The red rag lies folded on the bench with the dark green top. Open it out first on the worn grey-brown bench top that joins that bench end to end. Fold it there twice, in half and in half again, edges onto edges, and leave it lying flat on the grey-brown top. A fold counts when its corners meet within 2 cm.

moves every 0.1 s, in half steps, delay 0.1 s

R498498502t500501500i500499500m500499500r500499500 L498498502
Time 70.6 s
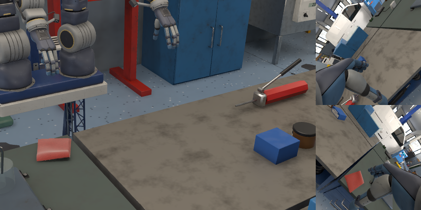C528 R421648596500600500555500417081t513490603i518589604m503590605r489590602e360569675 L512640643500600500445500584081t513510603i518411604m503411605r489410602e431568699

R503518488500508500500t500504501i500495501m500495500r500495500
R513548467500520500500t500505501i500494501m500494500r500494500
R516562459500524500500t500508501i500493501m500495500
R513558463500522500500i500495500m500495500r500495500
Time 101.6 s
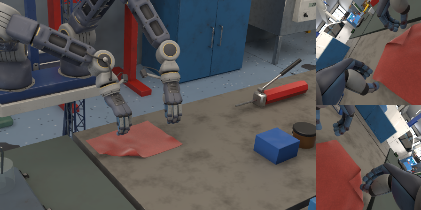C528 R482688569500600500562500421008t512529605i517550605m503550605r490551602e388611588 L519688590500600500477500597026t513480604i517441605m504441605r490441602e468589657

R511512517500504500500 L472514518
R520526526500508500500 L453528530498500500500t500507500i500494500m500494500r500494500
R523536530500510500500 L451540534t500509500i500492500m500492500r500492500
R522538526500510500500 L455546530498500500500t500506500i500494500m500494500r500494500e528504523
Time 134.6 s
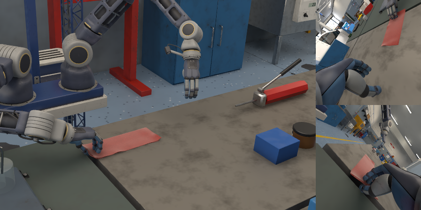C528 R457704562529594518579466551010t513529605i518550606m503552606r490552602e354679574 L536681628500600500494500600044t512489604i518432605m503433605r490432602e484603707

R498496502t500504500i500493500m500494500r500495500
R500488502t500505500i500493500m500494500r500494500
R500480502t500505499i499491498m500494499r500494500
R500482504t500506499i499492497m500494499r500494500
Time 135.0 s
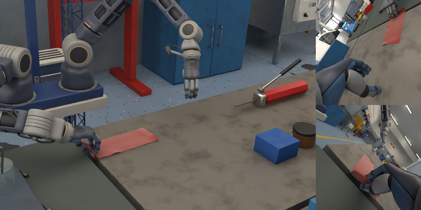C528 R457702562529594518579466551001t513531605i518545606m503546606r490545603e354678574 L536681628500600500494500600044t512489604i518432605m503433605r490432602e484603707

Rt500507500m500494500r500494500
Rt500502499i500497499m500495500
R500498500t501507498i500496499m501498499r500497499
Rt502516495i499491497m501496498
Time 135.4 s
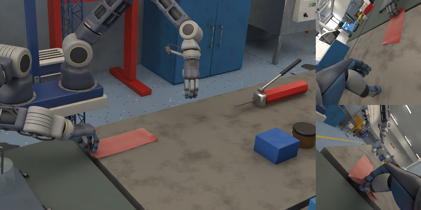C528 R457701562529594518579466551000t512529606i518541605m503541606r490539602e354677574 L536681628500600500494500600044t512489604i518432605m503433605r490432602e484603707

Rt503525491i498488495m501495497
Rt503529488i498485493m501493496
hold
R502488504500500502500
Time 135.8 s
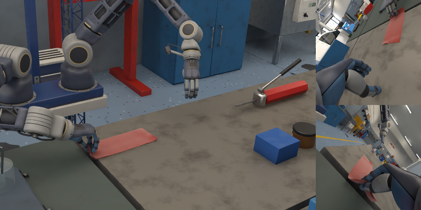C528 R457701562529594518579466551000t512531606i518541605m505542606r490538602e354677574 L536681628500600500494500600044t512489604i518432605m503433605r490432602e484603707

R509464509495500508500e516468495
R517444514491498513500i498485493e529446495
R524438518491498515500 Le501498494
R532442523488498517500
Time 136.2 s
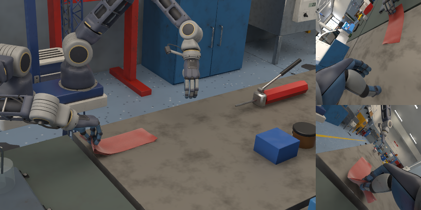C528 R461692564521597514581475554000t512531606i519541605m505542606r490538602e359667573 L536681628500600500494500600044t512489604i518432605m503433605r490432602e484602707

R537452530486498519500
R545460534486498521500m499492496
R551472537486500521500
R549480537486500519500
